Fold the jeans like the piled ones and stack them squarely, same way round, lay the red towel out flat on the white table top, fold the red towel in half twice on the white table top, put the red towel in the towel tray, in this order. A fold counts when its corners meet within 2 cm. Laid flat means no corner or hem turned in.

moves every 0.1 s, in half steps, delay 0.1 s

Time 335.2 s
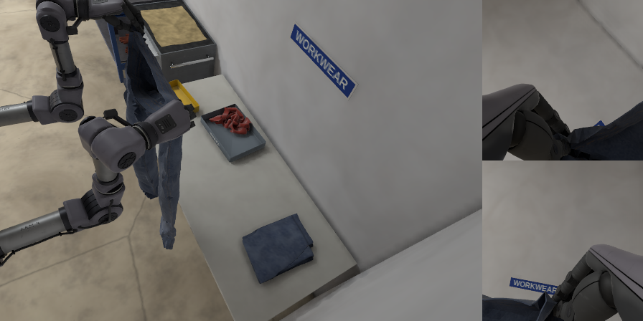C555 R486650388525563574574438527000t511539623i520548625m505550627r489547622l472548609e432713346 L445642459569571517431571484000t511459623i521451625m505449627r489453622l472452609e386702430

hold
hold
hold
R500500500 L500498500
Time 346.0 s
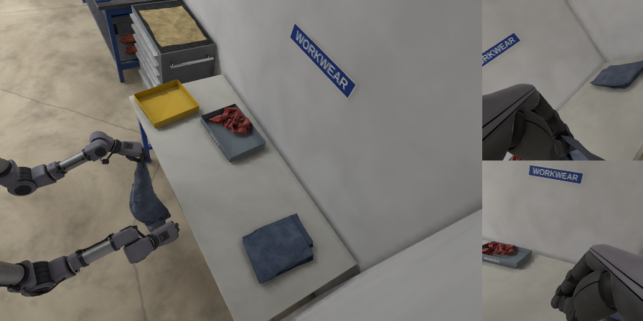C555 R473818377505584554586469540000t511548621i520543622m505552626r489551622l471552609e374787311 L432814452533594505406534490000t511458623i521451625m505449627r489453622l472452609e330785400

B528500500
B537500500
R503498502 B546500500
B553499500
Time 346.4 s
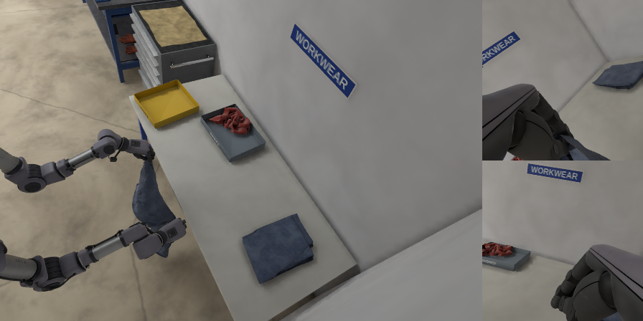C555 R482818382505584554586468540000t511548621i520543622m505552626r489551622l471552609e383787316 L441814457534594505406534490000t511458623i521451625m505449627r489453622l472452609e339785405

B559499500
B563499500
B568500500
B570500501
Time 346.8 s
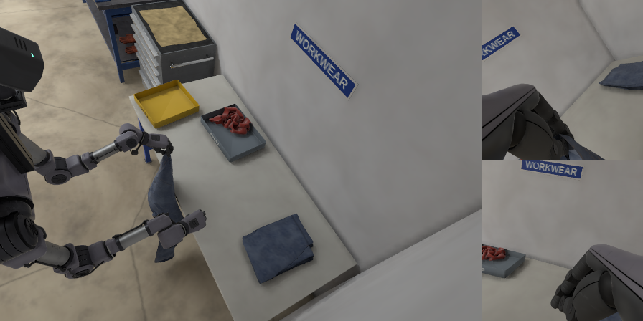C555 R504818393505584554586468540000t511548621i520543622m505552626r489551622l471552609e405787328 L462814468533594505406534490000t511458623i521451625m505449627r489453622l472452609e360785417

B572500501
B570499500
B568499500
B567500500
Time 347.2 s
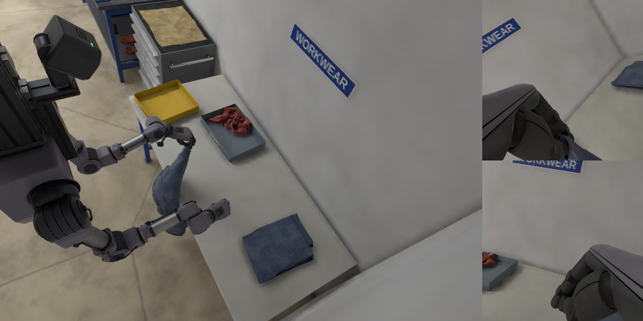C555 R530818408505584554586468540000t511548621i520543622m505552626r489551622l471552609e431787342 L488813483533594505406534490000t511458623i521451625m505449627r489453622l472452609e386785431

L502492504 B562500500
B556500500
B547499500
B540499500
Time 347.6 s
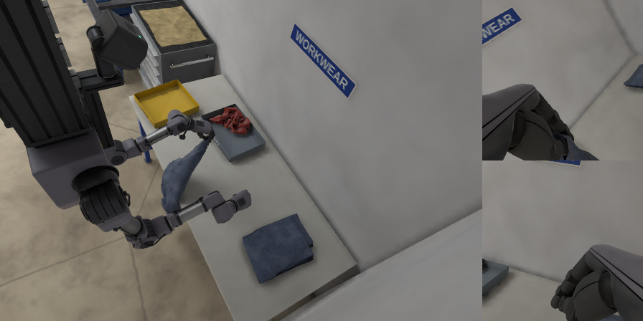C555 R553818421505584554586468540000t511548621i520543622m505552626r489551622l471552609e454787355 L511813496533594505406534490000t511458623i521451625m505449627r489453622l472452609e409785444

B531500500
B521500500
B512500500
hold
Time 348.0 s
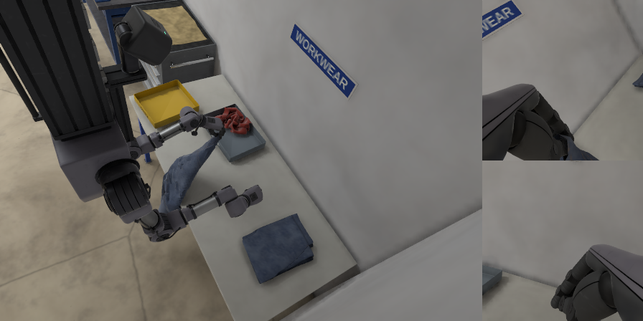C555 R565818427505584554586468540000t511548621i520543622m505552626r489551622l471552609e466787361 L523813502533594505406534490000t511458623i521451625m505449627r489453622l472452609e421785451

hold
hold
hold
hold
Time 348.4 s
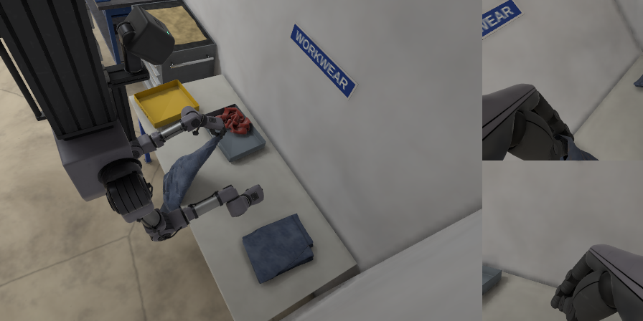C555 R566818428505584554586469540000t511548621i520543622m505552626r489551622l471552609e467787362 L524813503533594505406534490000t511458623i521451625m505449627r489453622l472452609e422785451

R502500501
R502508501e500508500 L500504500e500508500
R502520501e500520500 L500516500e500520500
R500532500e500534500 L500530500e500534500
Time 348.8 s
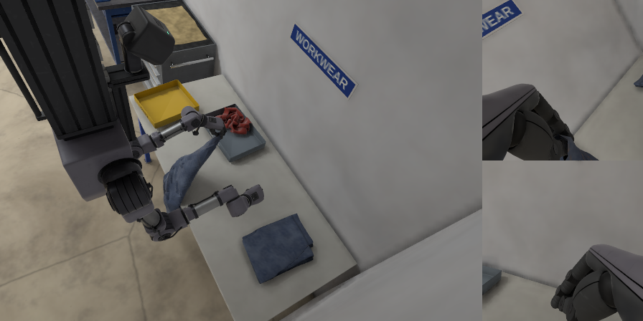C555 R566819428505584554586468540000t511548621i520543622m505552626r489551622l471552609e467787362 L524814503533594505406534490000t511458623i521451625m505449627r489453622l472452609e422785451

R500542500e500540500 L502540501e502540501
R500552500e500544500 L502552501e499544502
R502552501e500542500 L502550501e499544502
R502544501e500542500 L500544500e500542500
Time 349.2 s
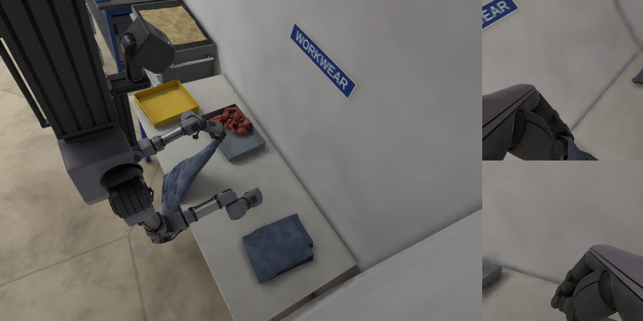C555 R566828428505584554586469540000t511548621i520543622m505552626r489551622l471552609e467795362 L524822503533594505406534490000t511458623i521451625m505449627r489453622l472452609e422793451

R502542501e500542500 L502540501e500544500
R500540500e500542500 L502540501e500542500
R500540500e500544500 L502538501e500542500
R502538501e500542500 L500538500e500542500
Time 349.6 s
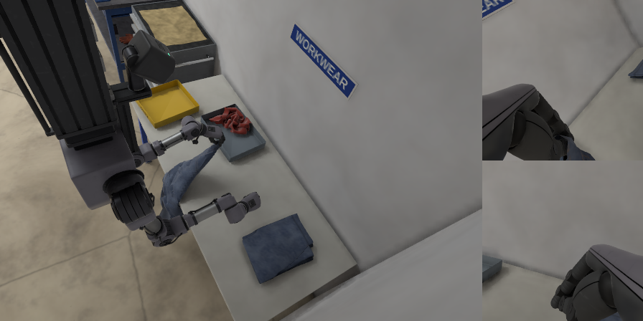C555 R566837428505584554586469540000t511548621i520543622m505552626r489551622l471552609e467804362 L524832503533594505406534490000t511458623i521451625m505449627r489453622l472452609e422802451

R502542501e500542500 L500540500e500542500
R502542501e500542500 L501540503e500542500
R500542500e500544500 L501540503e502542501
R500542500e500544500 L502540501e502542501
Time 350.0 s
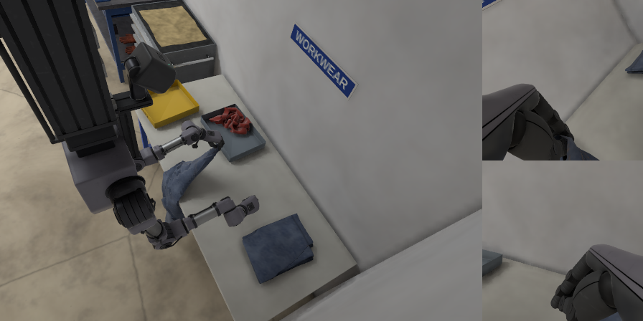C555 R566846428505584554586468540000t511548621i520543622m505552626r489551622l471552609e467813362 L524841503533594505406534490000t511458623i521451625m505449627r489453622l472452609e422811451

R500542500e500542500 L500542500e500542500
R502540501e500542500 L500540500e500542500
R502538501e500542500 L502536501e502542501
R502530501e500544500 L502528501e504542500
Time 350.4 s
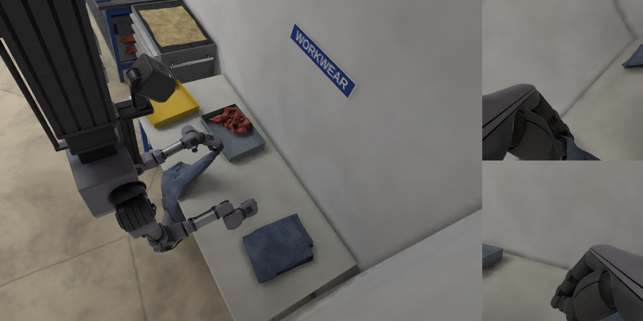C555 R566855428505584554586469540000t511548621i520543622m505552626r489551622l471552609e467822362 L524850503533594505406534490000t511458623i521451625m505449627r489453622l472452609e421820451

R500520500e499532502 L502518501e503532499
hold
hold
hold
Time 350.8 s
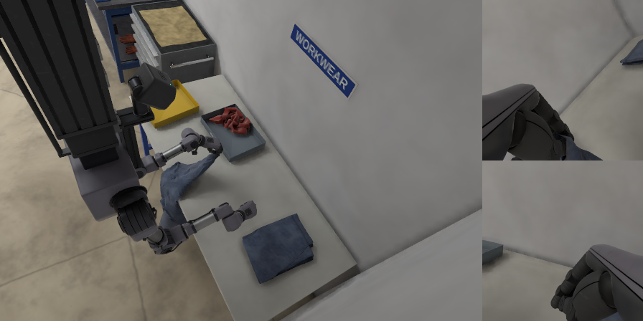C555 R566860428505584554586468540000t511548621i520543622m505552626r489551622l471552609e467828362 L524854503533594505406534490000t511458623i521451625m505449627r489453622l472452609e422827451

R502500501
hold
hold
B506500500
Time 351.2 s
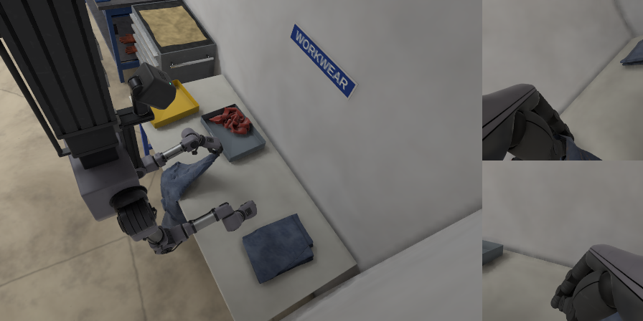C555 R566859428505584554586468540000t511548621i520543622m505552626r489551622l471552609e467828362 L524854503533594505406534490000t511458623i521451625m505449627r489453622l472452609e422826451

B517500500
B531500499
B542499499
B551499499
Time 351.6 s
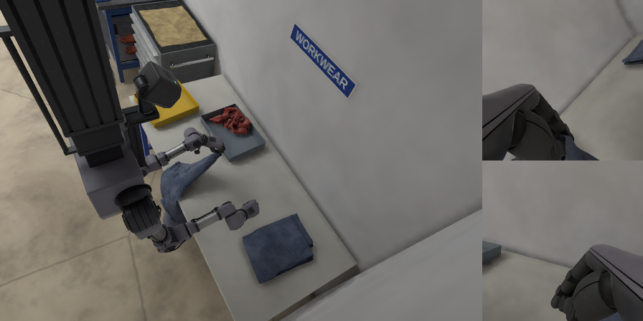C555 R571860430505584554586469540000t511548621i520543622m505552626r489551622l471552609e472828365 L529855505533594505406533490000t511458623i521451625m505449627r489453622l472452609e427826454

B559499499
B565500498
B568500498
B568499499
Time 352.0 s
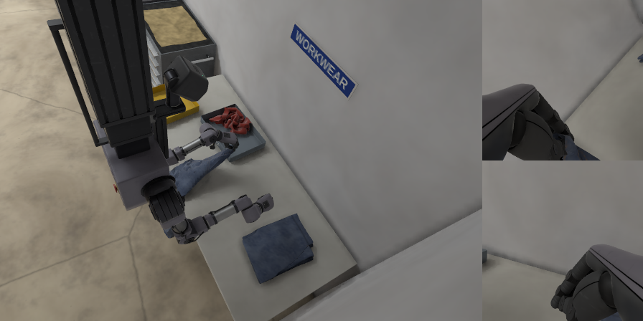C555 R596859443506584554586468540000t511548621i520543622m505552626r489551622l471552609e499828379 L554855518533594505406533490000t511458623i521451625m505449627r489453622l472452609e455826469

B566499499
B562499499
B556500499
B549500499
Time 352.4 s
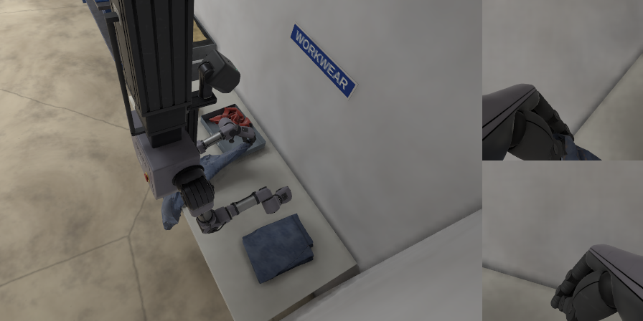C555 R620859455506584554586468539000t511548621i520543622m505552626r489551622l471552609e523828392 L578854531533594505406533491000t511458623i521451625m505449627r489453622l472452609e478826481

B539500499
B528499499
B516499499
hold
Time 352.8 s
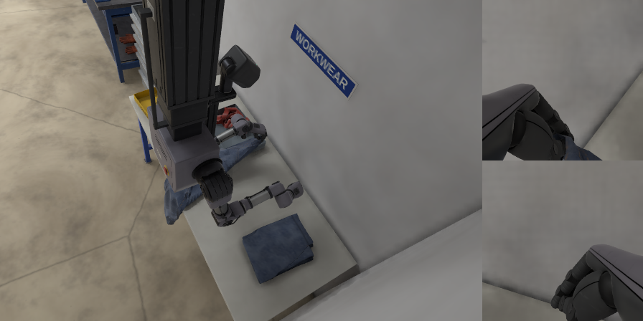C555 R633859462506584554586468539000t511548621i520543622m505552626r489551622l471552609e533828397 L591854537533594505406533491000t511458623i521451625m505449627r489453622l472452609e489826486

hold
hold
hold
hold
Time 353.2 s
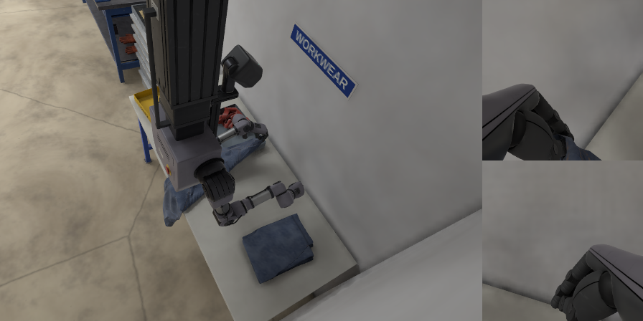C555 R633860462506584554586469539000t511548621i520543622m505552626r489551622l471552609e534828397 L592855537533594504406533491000t511458623i521451625m505449627r489453622l472452609e490826487

hold
hold
L502496501500500500500 E500504
E500524
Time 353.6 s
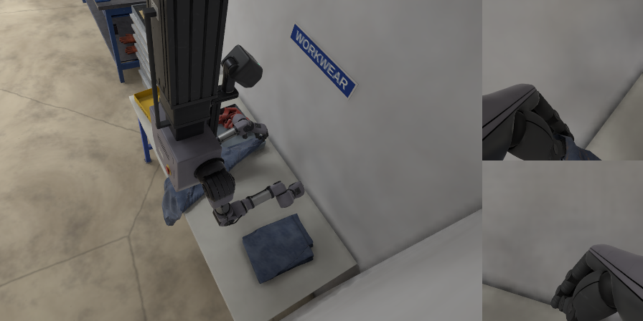C555 R633859462506584554586469539000t511548621i520543622m505552626r489551622l471552609e534828397 L592854537533594505406533491000t511458623i521451625m505449627r489453622l472452609e490826487

L502496501 E500554
E500581
E500592
E500579
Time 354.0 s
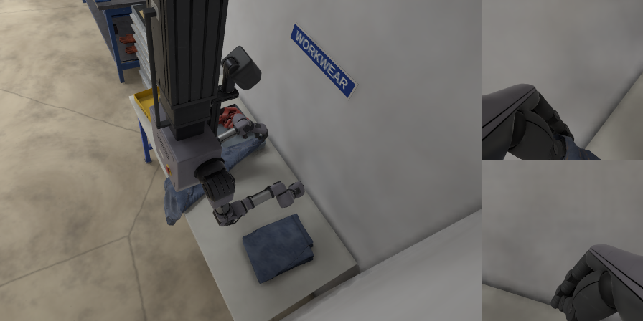C555 R633859462506584554586468539000t511548621i520543622m505552626r489551622l471552609e534828397 L592854537533594504406533491000t511458623i521451625m505449627r489453622l472452609e490826487

E500551
hold
hold
hold
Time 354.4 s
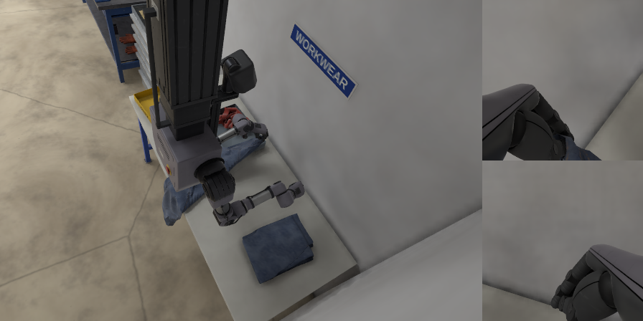C555 R633859462506584554586468539000t511548621i520543622m505552626r489551622l471552609e534828397 L592854537533594504406533491000t511458623i521451625m505449627r489453622l472452609e490826487

hold
hold
hold
hold
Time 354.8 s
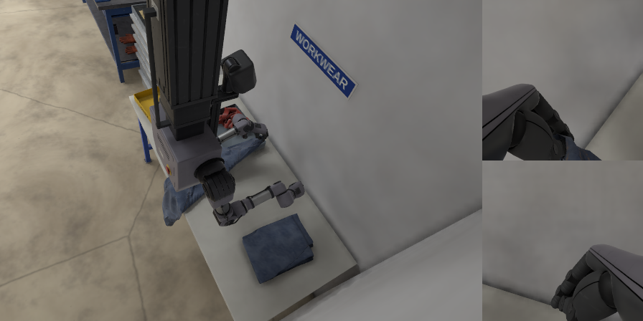C555 R633859462506584554586468539000t511548621i520543622m505552626r489551622l471552609e534828397 L592854537533594504406533491000t511458623i521451625m505449627r489453622l472452609e490826487

hold
L507496499 B498502500
L515496497 B496504500
L519496495 B494507500
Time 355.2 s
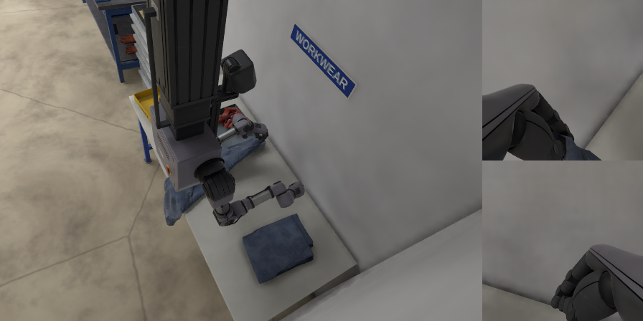C555 R633859462506584554586468539000t511548621i520543622m505552626r489551622l471552609e533828397 L592854537533594504406533491000t511458623i521451625m505449627r489453622l472452609e490826487

L524496495 B493509500
L526496494 B492510500
L526496494 B492510500
L524496493 B493509500
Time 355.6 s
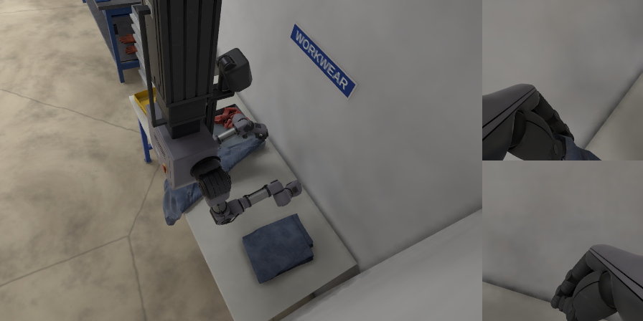C555 R629859464506584554586468539000t511548621i520543622m505552626r489551622l471552609e529828399 L592854537533594504406533491000t511458623i521451625m505449627r489453622l472452609e489825487

L521496496 B495507500
L514496499 B497504500
hold
L504496500
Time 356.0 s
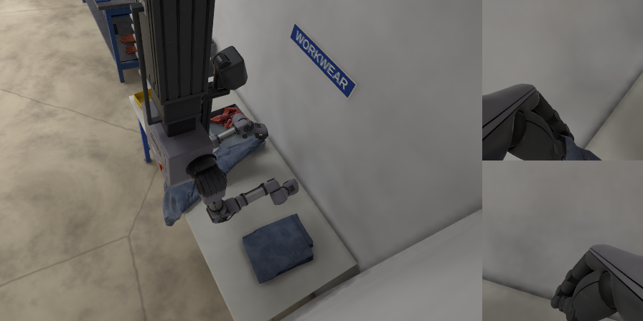C555 R625859465506584554586468539000t511548621i520543622m505552626r489551622l471552609e526828401 L592854537533594504406533491000t511458623i521451625m505449627r489453622l472452609e489824488

hold
hold
hold
L502496501500500500500
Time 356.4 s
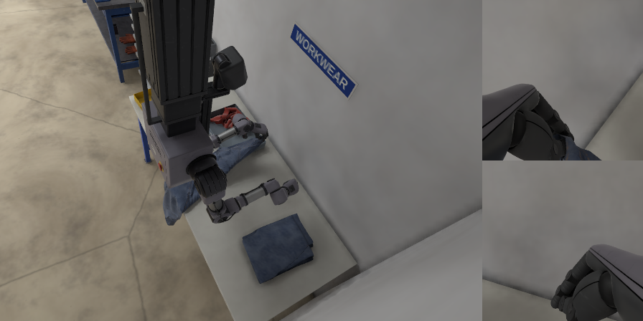C555 R625859465506584554586469539000t511548621i520543622m505552626r489551622l471552609e526828401 L592854537533594504406533491000t511458623i521451625m505449627r489453622l472452609e489824488

hold
L502496501
hold
hold
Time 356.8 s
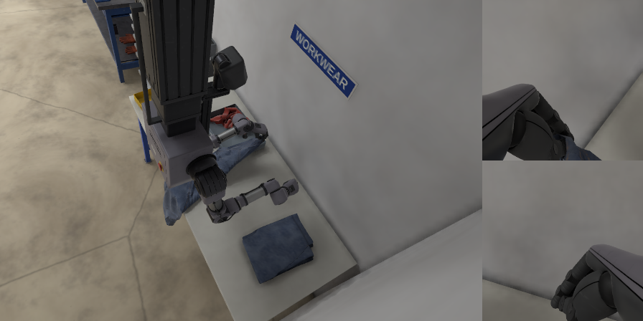C555 R625859465506584554586468539000t511548621i520543622m505552626r489551622l471552609e526828401 L591854537533594504406533491000t511458623i521451625m505449627r489453622l472452609e489824488

hold
hold
hold
hold
hold
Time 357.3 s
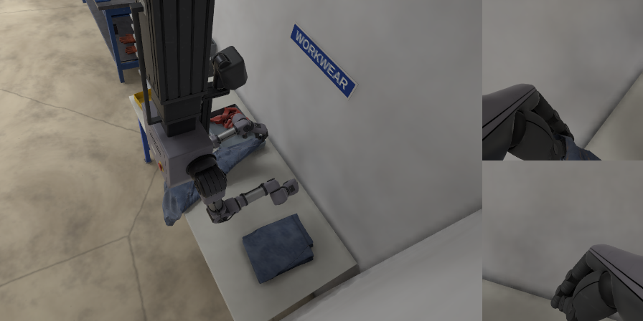C555 R625859465506584554586468539000t511548621i520543622m505552626r489551622l471552609e526828401 L591854537533594504406533491000t511458623i521451625m505449627r489453622l472452609e489824488

hold
hold
hold
hold
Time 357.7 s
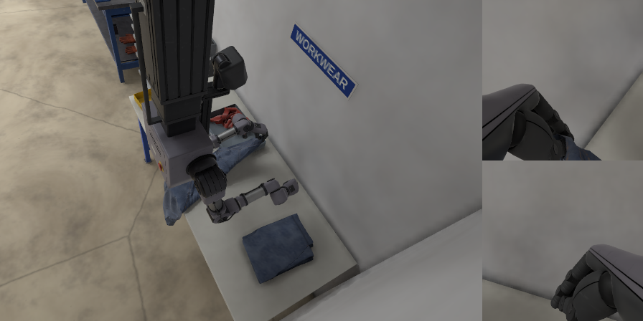C555 R625859465506584554586468539000t511548621i520543622m505552626r489551622l471552609e526828401 L591854537532594504406533491000t511458623i521451625m505449627r489453622l472452609e489824488

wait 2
B500501499
B498505496
B494512492
B490520487
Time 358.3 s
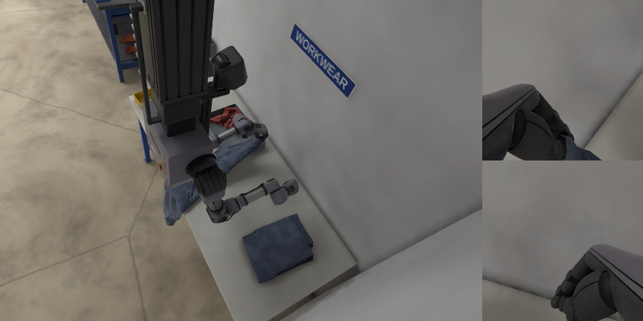C555 R625859465506584554587468539000t511548621i520543622m505552626r489551622l471552609e524828401 L592854537533594504406533491000t511458623i521451625m505449627r489453622l472452609e487824489

B486527481
B484534476
B481541472
B479546468
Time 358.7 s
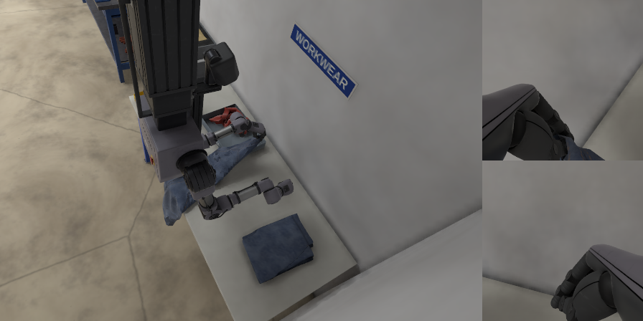C555 R617859464509584554588468534000t511548621i520543622m505552626r489551622l471552609e514828405 L587854538533594502406533496000t511458623i521451625m505449627r489453622l472452609e482824494

B476552464
B475556461
B472561458
L499502504 B471563456
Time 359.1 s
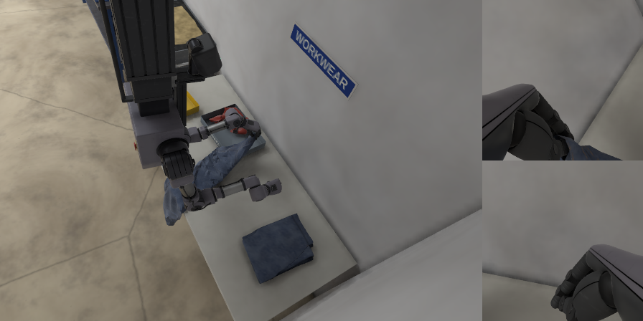C555 R601859464514584553591468525000t511548621i520543622m505552626r489551622l471552609e492828416 L579854540533594499406533505000t511458623i521451625m505449627r489453622l472452609e470824507

B471565455
B470568453
B469569453
B470567454
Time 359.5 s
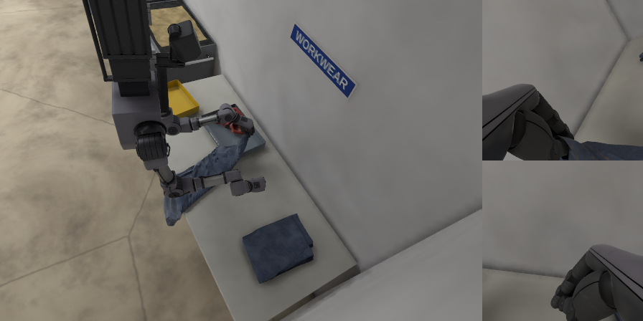C555 R581859466521584550594468513000t511548621i520543622m505552626r489551622l471552609e466828432 L569854544533594495407533518000t511458623i521451625m505449627r489453622l472452609e456824526

B470567453
B471565455
B473561458
B474558460
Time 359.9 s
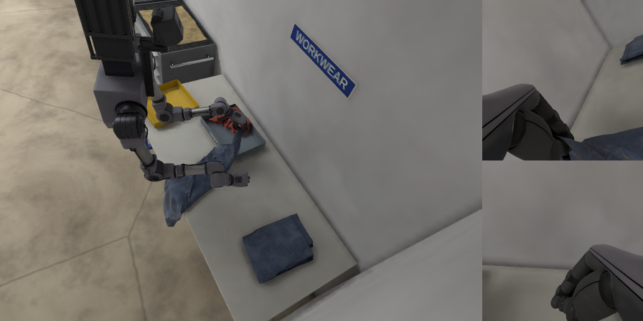C555 R559860471528584547595469500000t511548621i520543622m505552626r489551622l471552609e442828453 L558854551532594491410533530000t511458623i521451625m505448627r489453622l472452609e444824547

B475554463
B477549466
B480543470
B483537474
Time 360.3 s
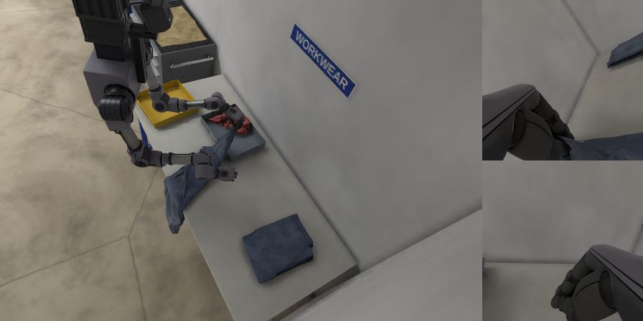C555 R543860477533584544594469490000t511548621i520543622m505552626r489551622l471552609e425828472 L551854557530594487414533540000t511458623i521451625m505448627r489453622l472452609e437824566

B486531478
B489523484
B492516489
B495508494
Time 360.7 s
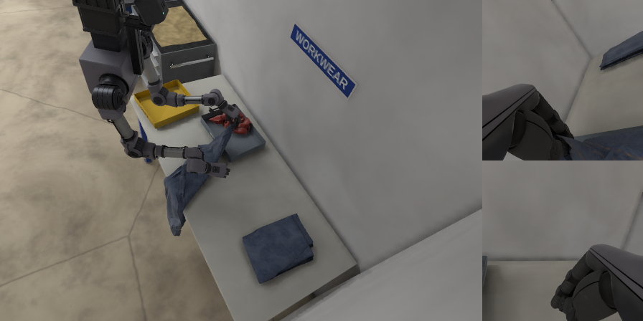C555 R534859482536584541593468484000t511548621i520543622m505552626r489551622l471552609e415828484 L547854560529594485417533545000t511458623i521451625m505448627r489453622l472452609e434824577

hold
hold
hold
hold
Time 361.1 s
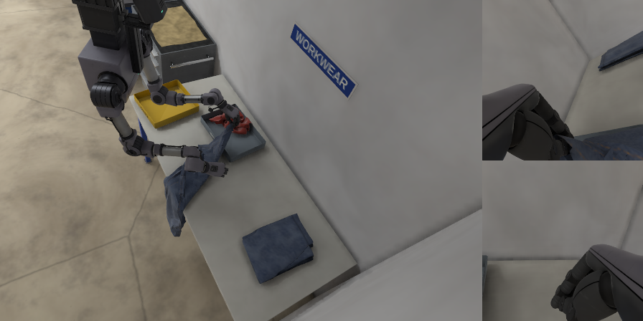C555 R533859482536584541593468483000t511548621i520543622m505552626r489551622l471552609e414828486 L546854560529594485418533546000t511458623i521451625m505448627r489453622l472452609e433824579

hold
hold
hold
hold
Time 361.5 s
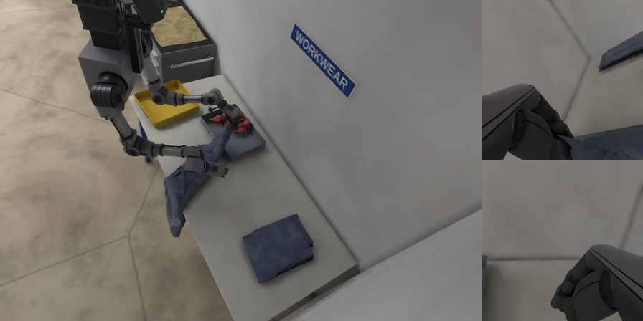C555 R533859482536584541593468483000t511548621i520543622m505552626r489551622l471552609e414828486 L546854560529594485418533546000t511458623i521451625m505448627r489453622l472452609e433824579

hold
B501499500
B506496501
B515490503
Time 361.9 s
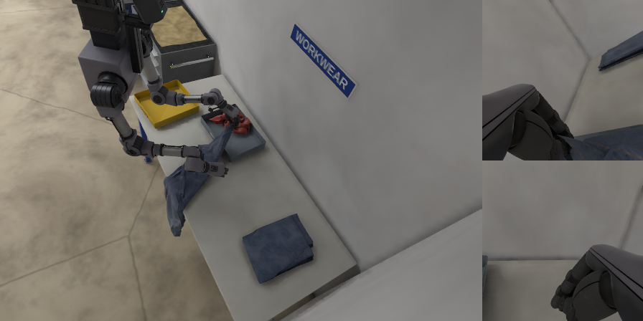C555 R533859482536584541593468483000t511548621i520543622m505552626r489551622l471552609e414828486 L546854560529594485418533546000t511458623i521451625m505448627r489453622l472452609e433824579

B526482504
B536474506
B545469507
B550465508
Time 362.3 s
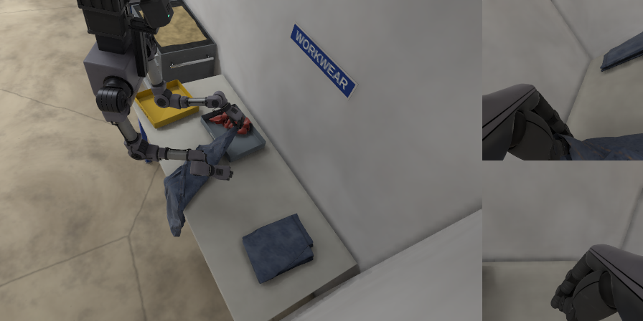C555 R542860476536584541593468484000t511548621i520543622m505552626r489551622l471552609e423828479 L555854555529594485417533545000t511458623i521451625m505448627r489453622l472452609e442824571

B554463508
B554463509
B552465508
B548467508
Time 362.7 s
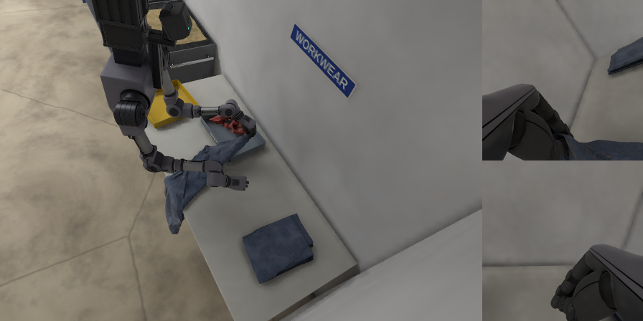C555 R564859462535584542594468486000t511548621i520543622m505552626r489551622l471552609e445828462 L575854540530594485416533543000t511458623i521451625m505448627r489453622l472452609e461824555

B542471507
B533477505
B523484504
L500498504 B512492502
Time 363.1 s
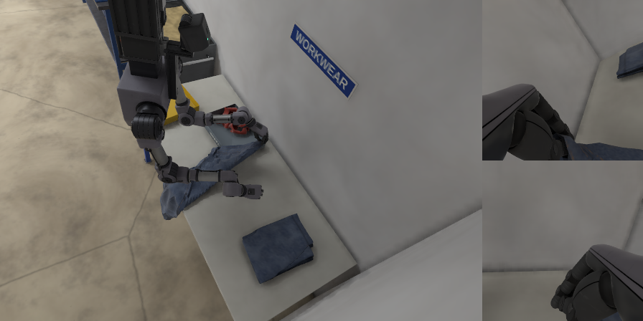C555 R582859451534584543594468488000t511548621i520543622m505552626r489551622l471552609e463828449 L591854530530594486415533541000t511458623i521451625m505448627r489453622l472452609e477824542

hold
hold
hold
hold
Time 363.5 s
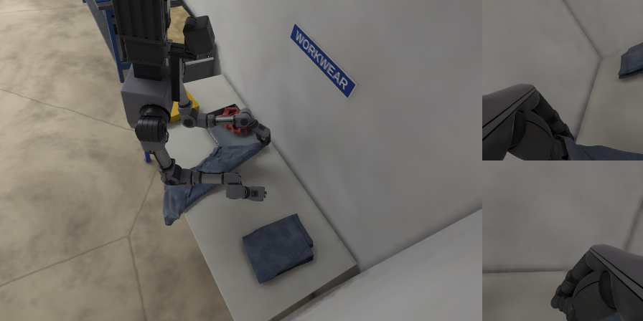C555 R585860450533584543594469488000t511548621i520543622m505552626r489551622l471552609e466828447 L593855529530595486415533541000t511458623i521451625m505448627r489453622l472452609e480824540

hold
hold
L502498500500500500500
L500510500
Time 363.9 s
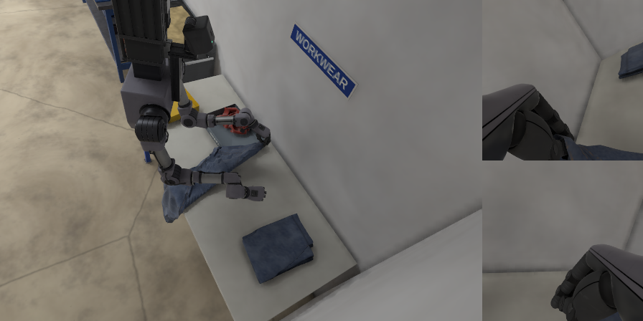C555 R585859450533584543594469488000t511548621i520543622m505552626r489551622l471552609e466828447 L593855529530594486415533541000t511458623i521451625m505448627r489453622l472452609e480824540

L496530498502500502500
L494546496502498504500
L494550494502498504500
L494550496502500504500
